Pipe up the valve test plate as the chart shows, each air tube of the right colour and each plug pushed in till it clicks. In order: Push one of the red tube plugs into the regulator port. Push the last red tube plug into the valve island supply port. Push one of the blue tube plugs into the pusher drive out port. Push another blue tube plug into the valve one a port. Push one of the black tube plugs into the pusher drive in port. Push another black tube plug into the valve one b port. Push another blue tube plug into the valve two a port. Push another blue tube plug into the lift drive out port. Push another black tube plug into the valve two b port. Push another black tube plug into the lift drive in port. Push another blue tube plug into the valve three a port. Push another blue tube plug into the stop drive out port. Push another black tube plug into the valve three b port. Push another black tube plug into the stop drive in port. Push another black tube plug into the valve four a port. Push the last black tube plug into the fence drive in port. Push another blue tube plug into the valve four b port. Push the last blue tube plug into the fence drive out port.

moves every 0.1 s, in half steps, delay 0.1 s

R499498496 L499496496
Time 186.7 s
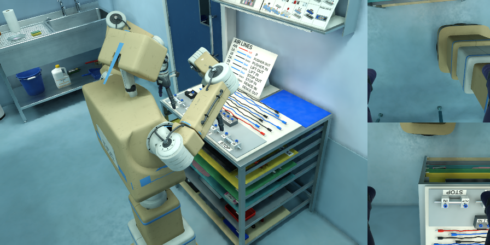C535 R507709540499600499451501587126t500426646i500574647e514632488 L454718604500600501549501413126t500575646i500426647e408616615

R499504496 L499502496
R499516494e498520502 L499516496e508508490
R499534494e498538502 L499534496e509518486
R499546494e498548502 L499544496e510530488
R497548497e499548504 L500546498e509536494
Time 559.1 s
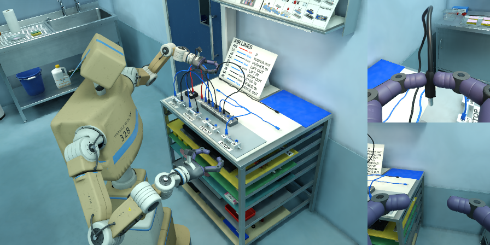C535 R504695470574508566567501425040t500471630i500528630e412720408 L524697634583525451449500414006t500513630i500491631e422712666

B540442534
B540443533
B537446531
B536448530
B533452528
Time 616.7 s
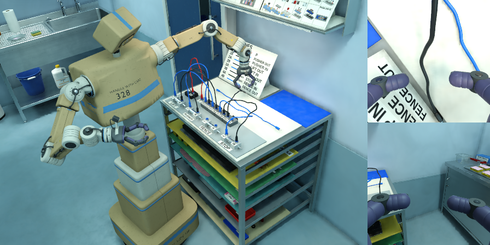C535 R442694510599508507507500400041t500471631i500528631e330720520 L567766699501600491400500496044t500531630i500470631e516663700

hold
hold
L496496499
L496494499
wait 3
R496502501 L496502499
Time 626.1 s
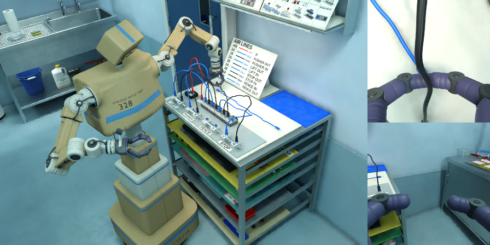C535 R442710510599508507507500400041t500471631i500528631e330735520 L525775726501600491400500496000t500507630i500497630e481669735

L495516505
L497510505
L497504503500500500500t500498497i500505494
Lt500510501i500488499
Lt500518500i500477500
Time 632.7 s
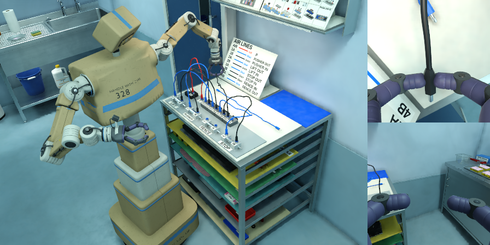C535 R442694510599508507507500400041t500471631i500528631e330719520 L527768751501600494400501499006t500513628i500490630e486661735

L497414484480498500500
L496400474461498501500
L498400453457502499500
L497410431457508499500
L497418415459514501500
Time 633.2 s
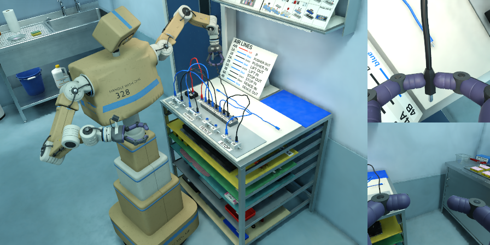C535 R442694510599508507507500400041t500471631i500528631e330719520 L527747744501596474400501499006t500513629i500490630e481651735

L497426406462518502500
L500432398464522504500
L501440393466524505500
L500446391469522507500
L497450388469520507500
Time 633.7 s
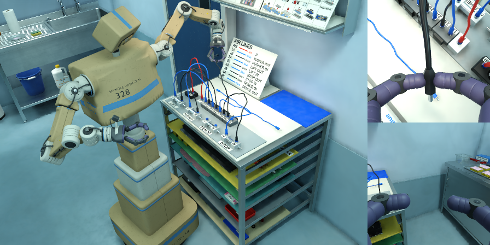C535 R442694509599508507507500400041t500471631i500528631e330719520 L527727718492583445401500516006t500513629i500490630e481645731

L497456388471516507500
L497460386473512506500
L499464385475508506500
L498466384475506506500
L498470382477504505500
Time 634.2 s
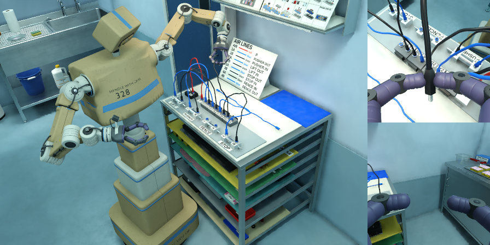C535 R442694510599508507507500400041t500471631i500528631e330719520 L527715684478566428404500529006t500513629i500490630e484648732

L496476382477500507500
L494480380477496507500e515576513
L493482379477494505500e514570509
L494486374477490505500
L497490376475486506500
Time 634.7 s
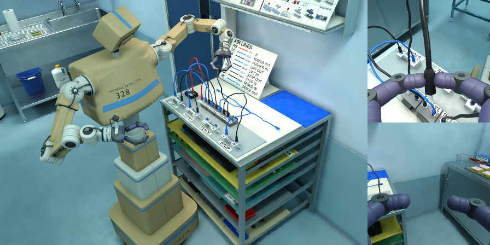C535 R442694510599508507507500400041t500471631i500528631e330718520 L526710651475549417404500528006t500513629i500490630e488666735

L497492376472480504500
L494494382474474504500
L493494403476474503500
L492494426478476501500
L495494460486484501500
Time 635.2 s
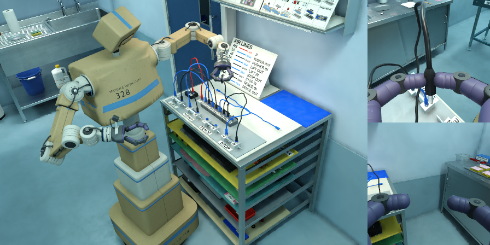C535 R442694509599508507507500400041t500471631i500528631e330719520 L526708621490530405401500510006t500513629i500490630e493676732

hold
hold
hold
hold
hold
L496500499
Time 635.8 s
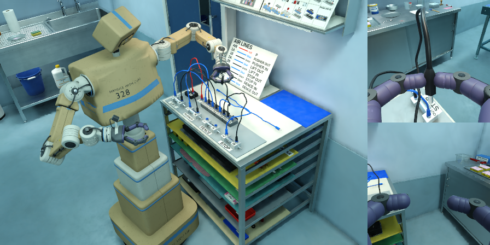C535 R442694509599508507507500400041t500471631i500528631e330719520 L526708618495526404400500506006t500513629i500490630e494677732

hold
hold
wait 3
B502497504
B506492512
B511486521
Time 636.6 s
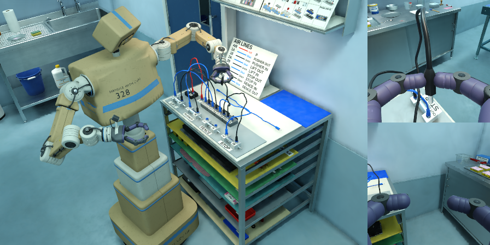C535 R442693510599508507507500400041t500471631i500528631e330719519 L526708618495526404400500505006t500513629i500490630e493677732

B516481529
B520475538
B524470547
B528465554
B532461561
